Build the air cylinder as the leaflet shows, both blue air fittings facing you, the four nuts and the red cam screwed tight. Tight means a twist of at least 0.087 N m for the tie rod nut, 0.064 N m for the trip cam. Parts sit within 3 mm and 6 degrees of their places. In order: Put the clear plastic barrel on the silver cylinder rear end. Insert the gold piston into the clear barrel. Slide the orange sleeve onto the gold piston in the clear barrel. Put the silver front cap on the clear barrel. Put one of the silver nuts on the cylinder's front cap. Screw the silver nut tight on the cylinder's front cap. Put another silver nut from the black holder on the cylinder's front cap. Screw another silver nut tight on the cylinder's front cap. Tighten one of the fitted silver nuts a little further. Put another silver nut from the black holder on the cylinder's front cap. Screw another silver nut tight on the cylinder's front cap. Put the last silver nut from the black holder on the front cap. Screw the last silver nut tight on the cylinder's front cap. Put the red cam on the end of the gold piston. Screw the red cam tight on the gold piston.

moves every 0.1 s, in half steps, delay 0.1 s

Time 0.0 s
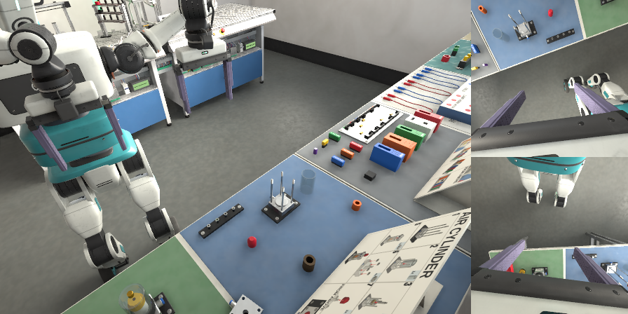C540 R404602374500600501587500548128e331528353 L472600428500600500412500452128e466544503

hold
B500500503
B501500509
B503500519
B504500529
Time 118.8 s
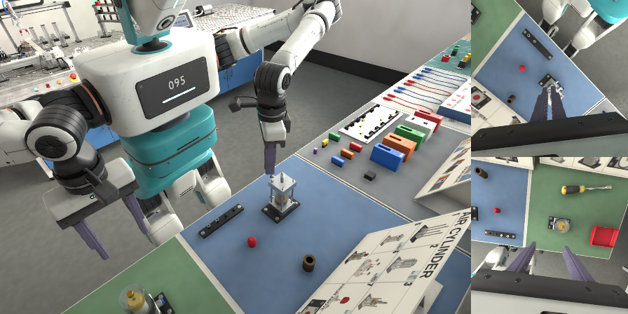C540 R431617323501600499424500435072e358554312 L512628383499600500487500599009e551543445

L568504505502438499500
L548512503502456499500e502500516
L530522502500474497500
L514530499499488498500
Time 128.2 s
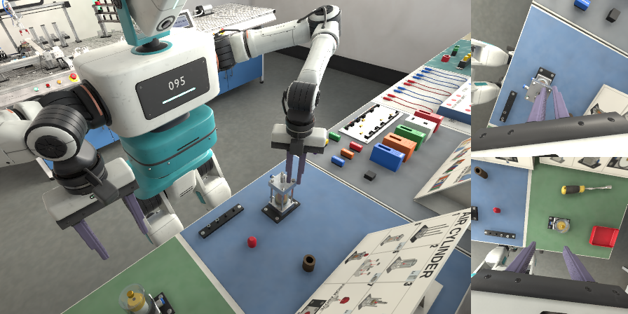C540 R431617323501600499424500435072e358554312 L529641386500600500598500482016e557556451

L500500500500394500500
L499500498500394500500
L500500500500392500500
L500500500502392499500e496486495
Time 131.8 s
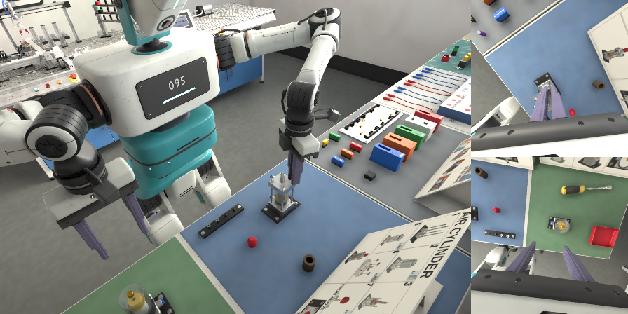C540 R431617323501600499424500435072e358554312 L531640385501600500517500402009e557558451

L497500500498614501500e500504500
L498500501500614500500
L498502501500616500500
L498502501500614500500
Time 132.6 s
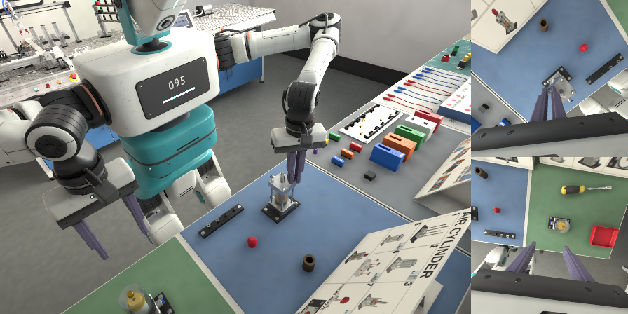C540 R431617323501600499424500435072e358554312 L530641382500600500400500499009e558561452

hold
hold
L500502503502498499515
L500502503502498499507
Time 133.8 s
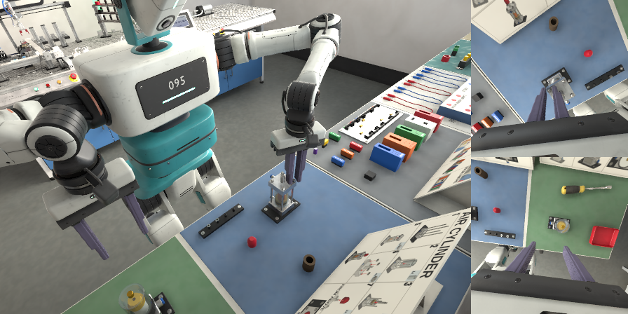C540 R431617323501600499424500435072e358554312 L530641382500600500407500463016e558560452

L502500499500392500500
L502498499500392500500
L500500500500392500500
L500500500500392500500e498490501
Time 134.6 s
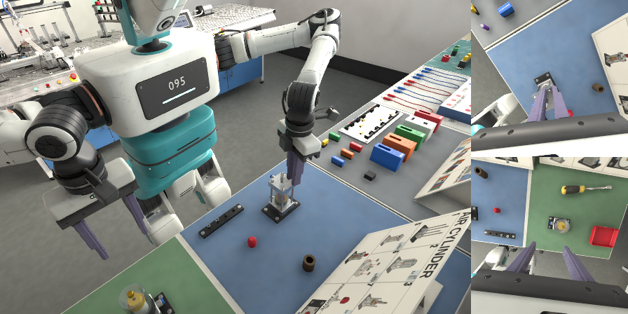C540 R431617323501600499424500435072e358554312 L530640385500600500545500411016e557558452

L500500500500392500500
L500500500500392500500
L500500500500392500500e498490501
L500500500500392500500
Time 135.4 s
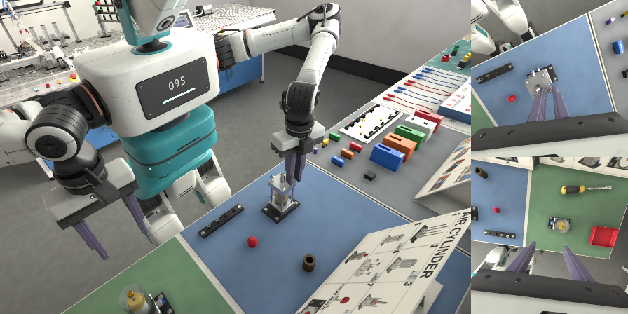C540 R431617323501600499424500435072e358554312 L527641385500600500586500551016e556554451

L500500500500392500500e496488498
L500500500500394500500
L500500500500394500500
L500500500500408500500
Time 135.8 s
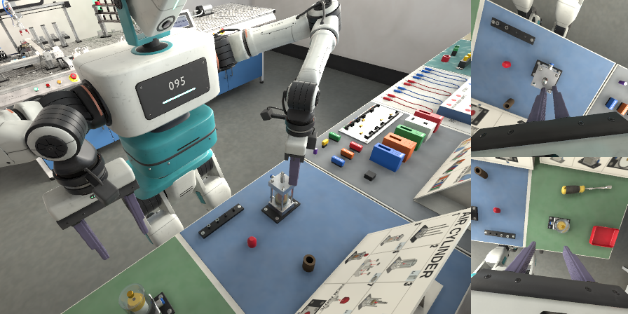C540 R431617323501600499424500435072e358554312 L527640384500600500521500598016e556552451

L500500500502430499500
L500500500502454499500e496488495
L500500500500472500500
L500500500500486500500
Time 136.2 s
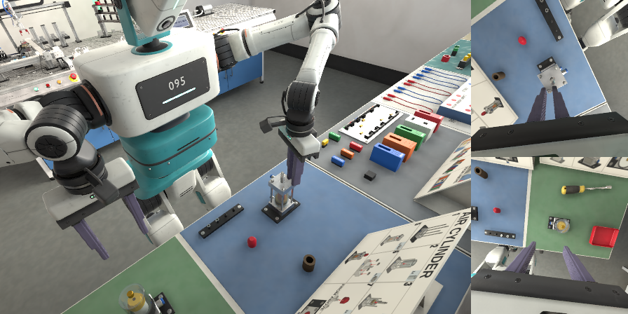C540 R431617323501600499424500435072e358554312 L527641383500600500469500595016e555550450

hold
hold
L500500500500500500484
hold
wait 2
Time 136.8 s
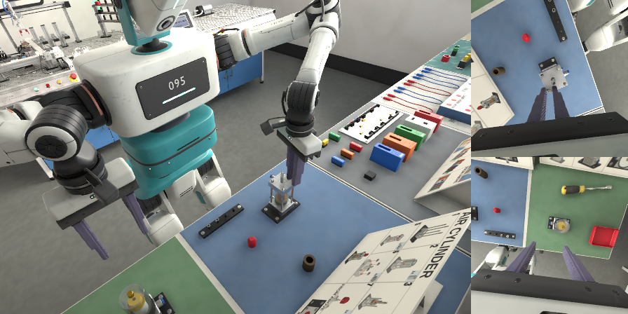C540 R431617323501600499424500435072e358554312 L527641383500600500460500592016e555550450

hold
hold
L500500500500520500500
L500500500500564500500
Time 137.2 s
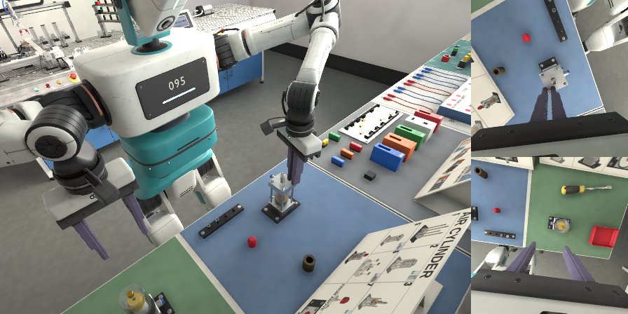C540 R431617323501600499424500435072e358554312 L527641382500600500462500593009e555550450

L502500499500598500500
L500500500500612500500e504506505
L500500500500614500500
L500500500500614500500
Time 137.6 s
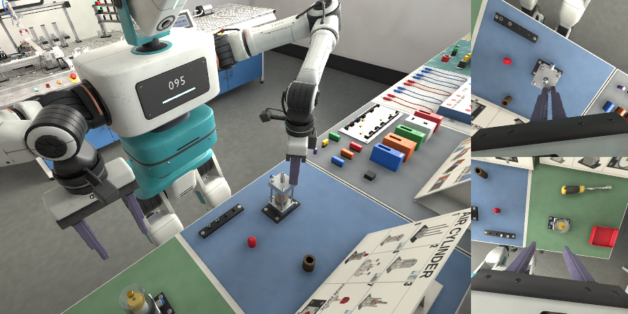C540 R431617323501600499424500435072e358554312 L527641384500600500534500594009e555552450

L500500500500614500500
L500500500500614500500
L500500500500614500500e502506503
L500498500500614500500
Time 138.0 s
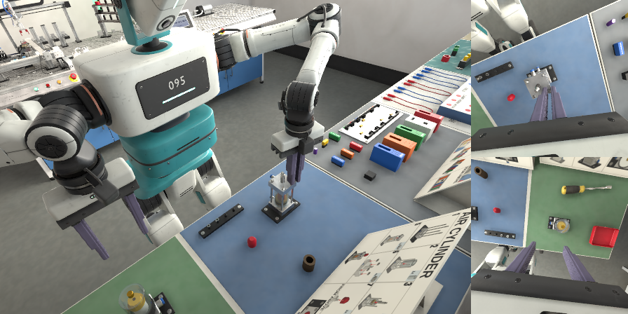C540 R431617323501600499424500435072e358554312 L528641385501600500590499544009e556555451

L499498498501614502500
L499498498501614502500e501504502
L499498498500614500500
L499498498498616501500
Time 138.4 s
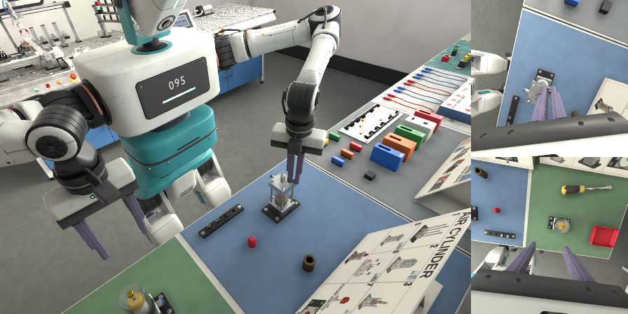C540 R431617323501600499424500435072e358554312 L530641386500600500587500450009e557556451

L498498497498616501500
L498498497500614500500e500504497
L498498497500614500500
L498498497500614500500
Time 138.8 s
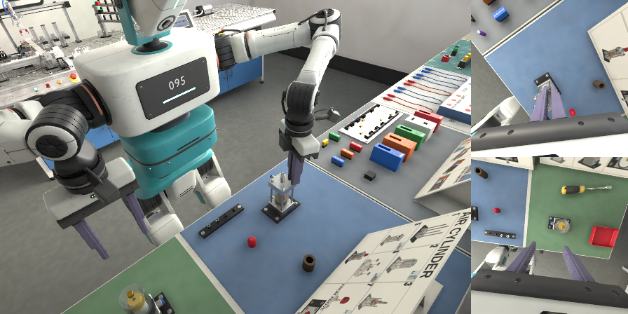C540 R431617323501600499424500435072e358554312 L531641385501600500517500401009e557558451

L499498498498614501500e500504500
L498498497498614501500
L499498496500614500500
L500498497500614500500
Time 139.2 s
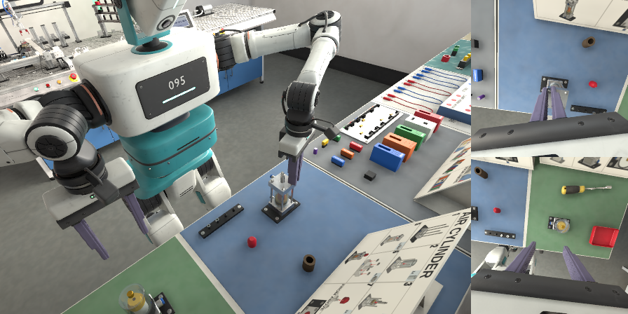C540 R431617323501600499424500435072e358554312 L531641383500600500436500423009e557559452

L500498497498614501500e500506500
L500498497498614501500
L500498497500596500500
L502498496500552500500
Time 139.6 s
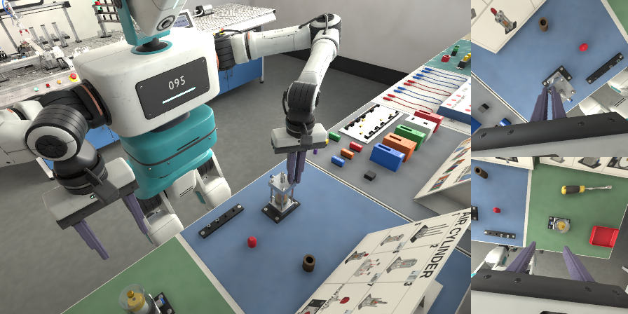C540 R431617323501600499424500435072e358554312 L530641382500600500400500498009e558561452

hold
hold
L500500500500500500500
hold
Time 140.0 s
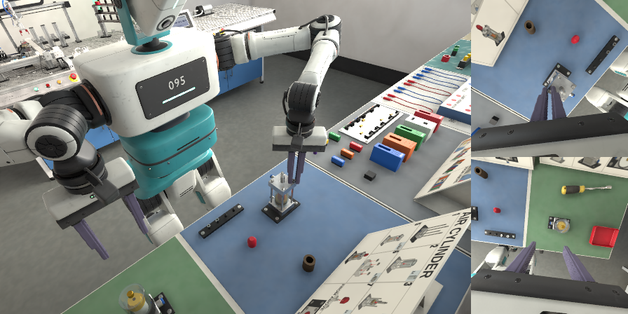C540 R431617323501600499424500435072e358554312 L529641382499600501401499513009e558562452

hold
hold
L500500500500498500514
L500500500500500500507
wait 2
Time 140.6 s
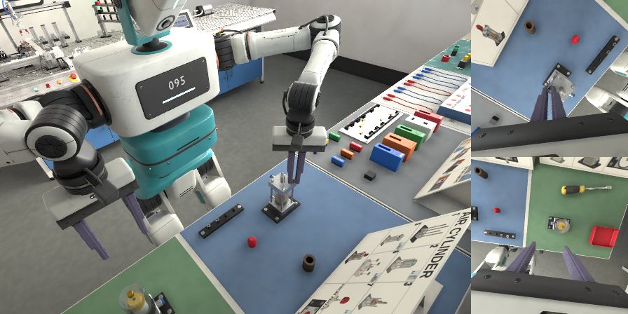C540 R431617323501600499424500435072e358554312 L529641382500600501401499513015e558562452

hold
hold
hold
L500500500499470498500
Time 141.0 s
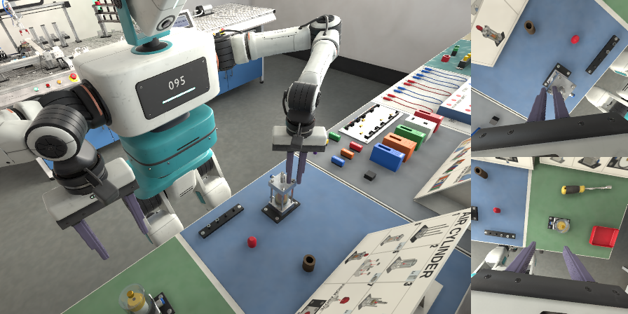C540 R431617323501600499424500435072e358554312 L529641382500600501401499513016e558562452

L502498499499426498500
L502498499500400500500
L499498498500392500500e499492498
L497500500500392500500
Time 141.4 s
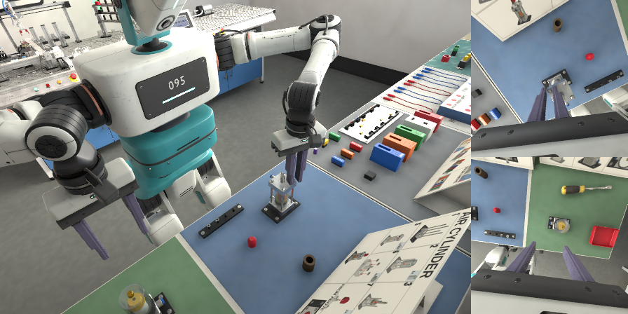C540 R431617323501600499424500435072e358554312 L531640382500600500410500457016e558562452

L498500501500392500500
L500500500500392500500e500492503
L502498499500392500500
L500498497500394500500
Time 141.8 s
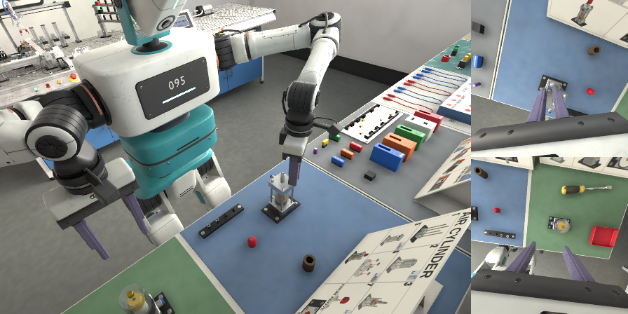C540 R431617323501600499424500435072e358554312 L531640383500600500461500408016e558560452

L500500500500394500500e500492503
L500500500499392498500
L500500500499392498500
L498500501500392500500e500492503
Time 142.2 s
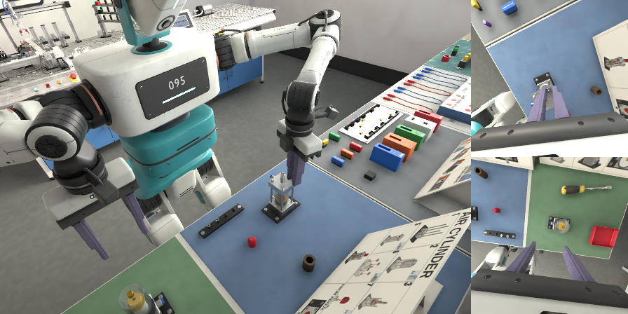C540 R431617323501600499424500435072e358554312 L531640385501600500550500413016e557558451

L500500500498392501500
L500502500500392500500
L500502503500392500500e498490501
L498500501500392500500
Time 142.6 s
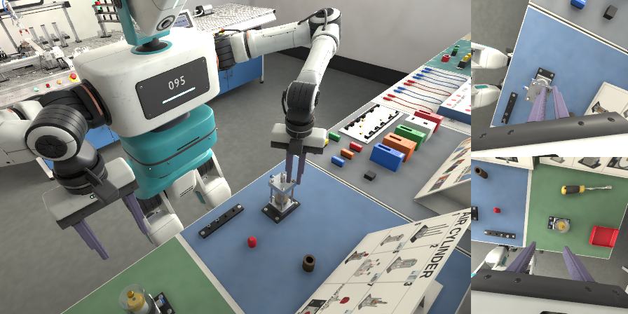C540 R431617323501600499424500435072e358554312 L529641386500600500597500478016e557557451

L500500500500392500500
L502500499500394500500
L500500500500394500500e497488500
L500500500500392500500
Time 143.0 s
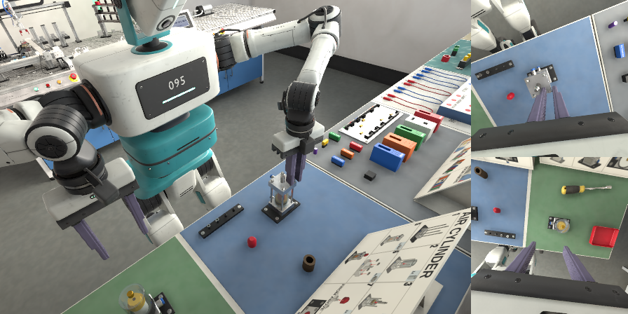C540 R431617323501600499424500435072e358554312 L528641385500600500583500556016e557556451

L500498500500392500500
L500500500500392500500
L500500500500392500500e496486498
L500500500500406500500
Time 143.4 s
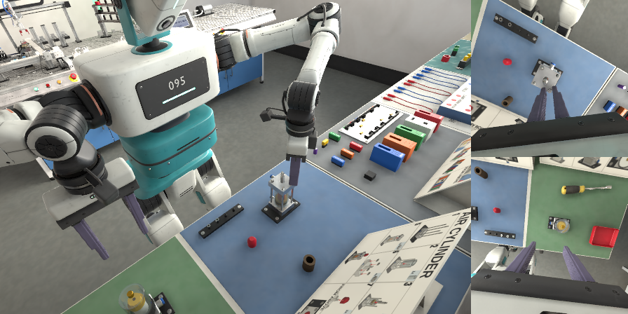C540 R431617323501600499424500435072e358554312 L527641383500600500515500599016e556554451

L500498500500426500500
L500500500500448500500
L500500500500468500500
L499500498500484500500
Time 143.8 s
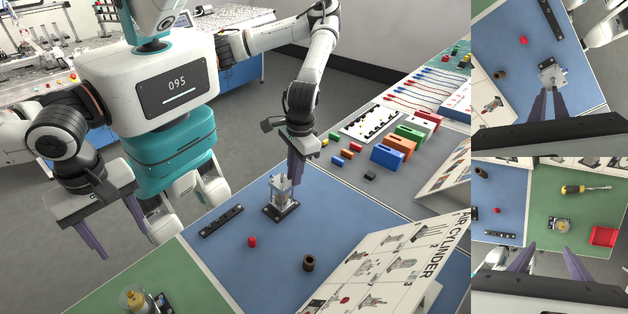C540 R431617323501600499424500435072e358554312 L528640382500600500465500594016e556552451

hold
hold
L500500500500500500484
hold
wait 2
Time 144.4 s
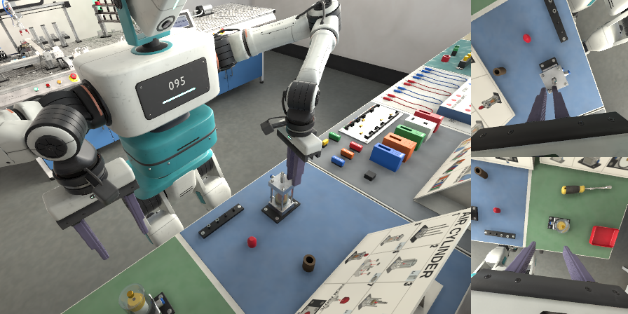C540 R431617323501600499424500435072e358554312 L527640382500600500461500592016e556552451

hold
hold
hold
L502500499500530500500
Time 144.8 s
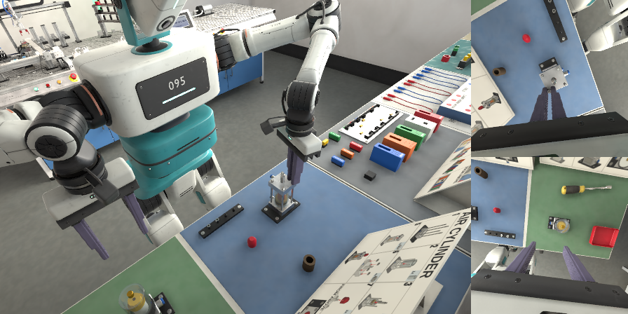C540 R431617323501600499424500435072e358554312 L527640382500600500461500592009e556552451

L502500499500578500500
L502500499500606500500e502504499
L503500498499614498500
L503500498499614498500
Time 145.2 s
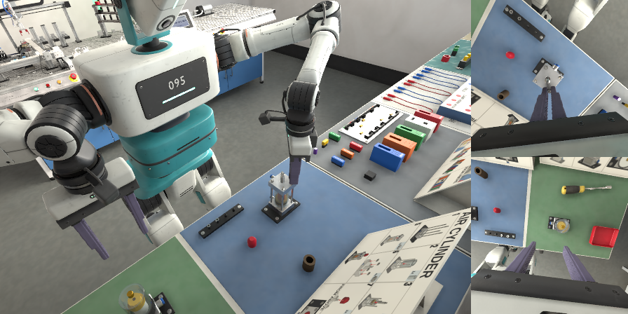C540 R431617323501600499424500435072e358554312 L527640383500600501509499600009e556553450

L503500498500614500500
L502500496498614501500
L502500496497614500500e502506506
L502500496497616500500
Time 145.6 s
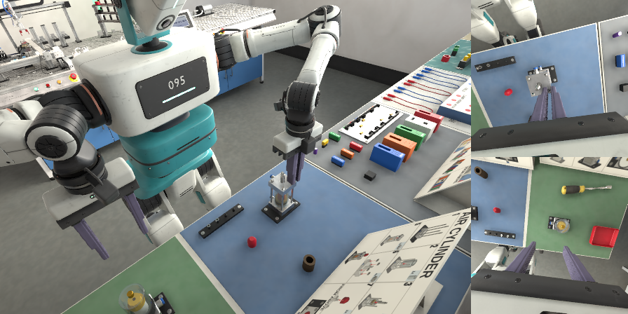C540 R431617324501600499424500435072e358554312 L528640385500600501587500549009e557556451

L502500496498616501500
L502500496498614501500e501506502
L501500494497614500500
L501500494497616500500
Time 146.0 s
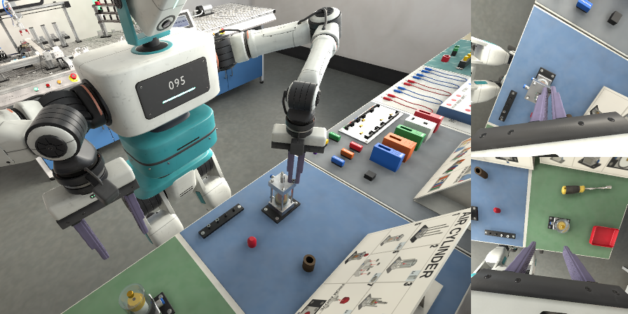C540 R431617323501600499424500435072e358554312 L529640386500600501593500464009e557557451

L499500496498616501500
L499500496498614501500e501506502
L499498496498614501500
L499498496498614501500
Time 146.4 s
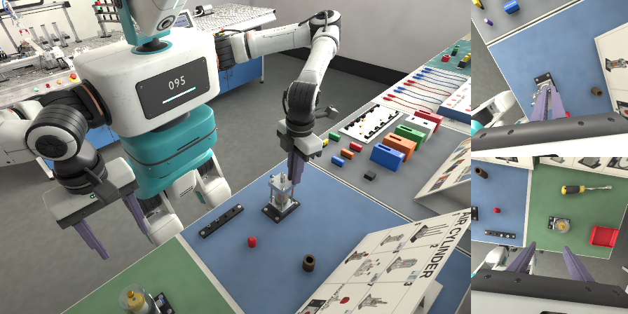C540 R431617323501600499424500435072e358554312 L531640385500600500532500405009e557559452

L499500496498614501500e501504502
L500500497497616500500
L500498497499616498500
L500498497500614500500
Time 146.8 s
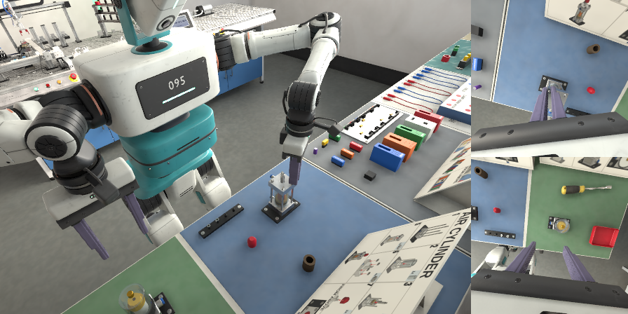C540 R431617323501600499424500435072e358554312 L531641383500600500448500415009e558560452

L500498500500614500500e500502500
L500498500498614501500
L500498500500614500500
L501498502499584498500
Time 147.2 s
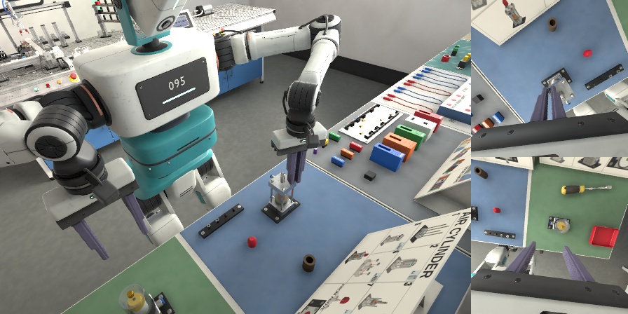C540 R431617323501600499424500435072e358554312 L530641382499600500401499485009e558562452

L503498500499538498500
hold
hold
L503498500502498499514
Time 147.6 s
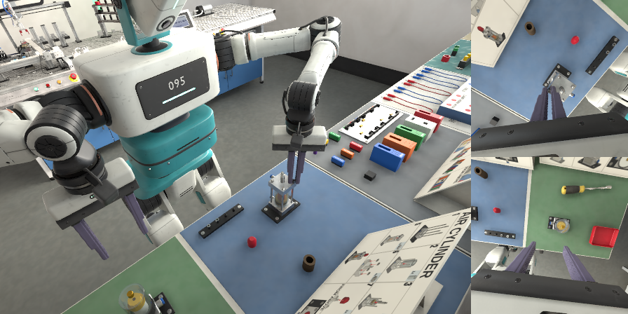C540 R431617323501600499424500435072e358554312 L529641381500600500401500513009e558563452

L503498500502498499507
hold
hold
hold
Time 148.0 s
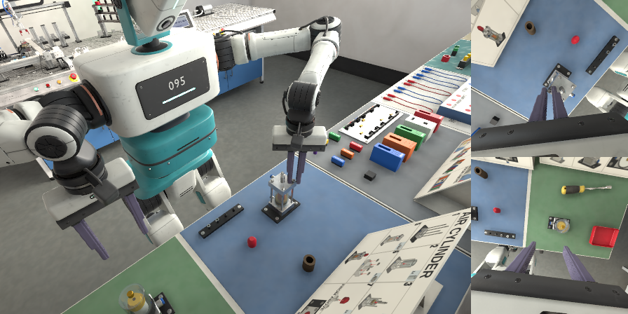C540 R431617323501600499424500435072e358554312 L530640381500600500401500513017e558563452

hold
L498500501500490500500e500490503
L498500501500450500500
L497500500500410500500
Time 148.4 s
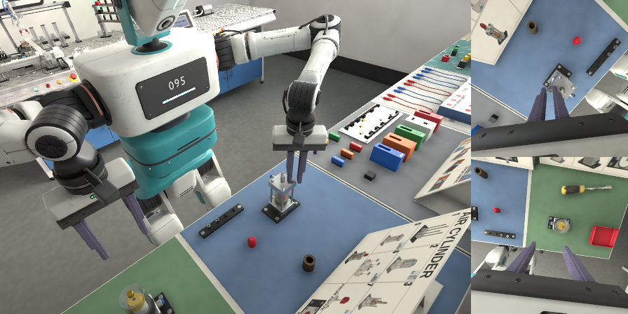C540 R431617323501600499424500435072e358554312 L530640382500600500400500504016e558562452

L499502498500394500500
L500502500500392500500e499494498
L500500500500392500500
L500498500500394500500
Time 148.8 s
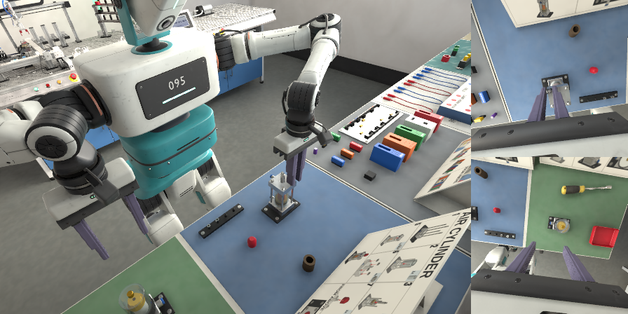C540 R431617323501600499424500435072e358554312 L531640383500600500427500431016e558561452

L500500500498394501500e498492501
L500500500498392501500
L500500500500392500500
L500500500500392500500
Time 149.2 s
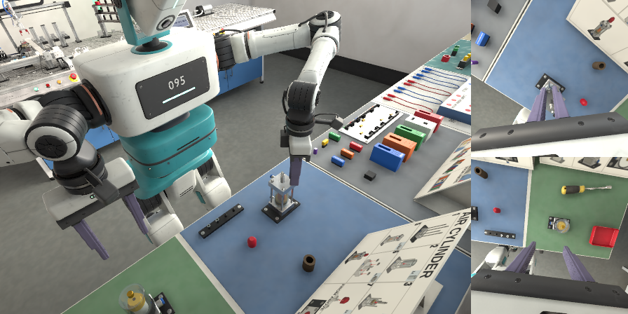C540 R431617323501600499424500435072e358554312 L531640384500600500500500400016e558559452

L500500500500392500500e498492497
L501500502500392500500
L500500500500392500500
L498502501500392500500e498492497
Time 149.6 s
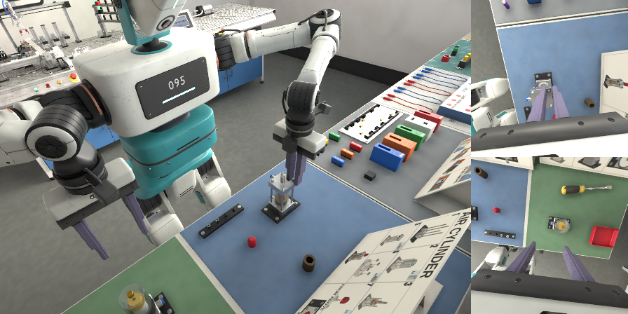C540 R431617323501600499424500435072e358554312 L530640385500600500574500432016e557558452

L500500500500392500500
L499498498500392500500
L499500498500392500500e498490497
L500500500500394500500
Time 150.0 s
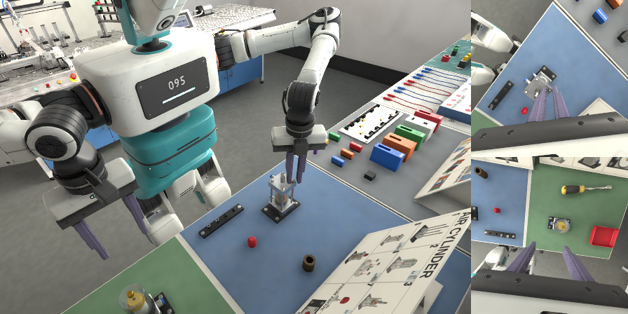C540 R431617323501600499424500435072e358554312 L528640385500600500600500509016e557557451

L500500500500394500500
L500500500500392500500
L502500499500392500500e497488500
L501500502500392500500
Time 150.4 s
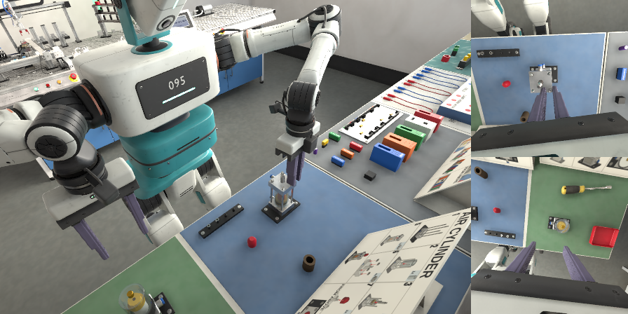C540 R431617323501600499424500435072e358554312 L527640384500600500562500579016e557555451

L500500500500392500500
L501500502502398499500
L500500500502416499500e496488495
L500500500500436500500
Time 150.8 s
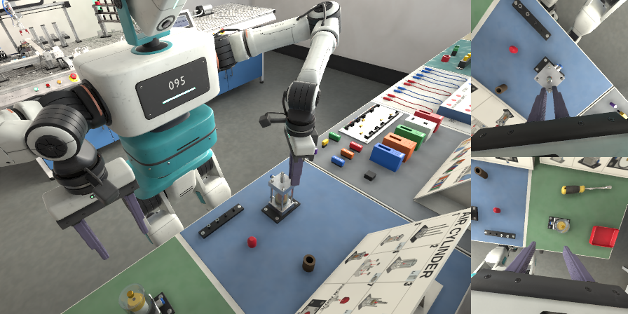C540 R431617323501600499424500435072e358554312 L527640383500600500488500599016e556553451

L500500500500458500500
L500500500500476500500
L500500500500490500500
hold
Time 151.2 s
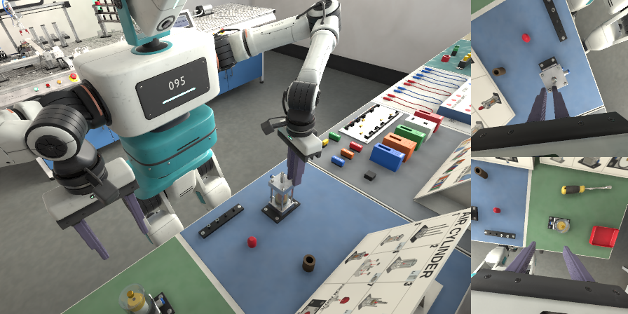C540 R431617323501600499424500435072e358554312 L528640382500600500461500592016e556552450

hold
L500500500500500500484
hold
hold
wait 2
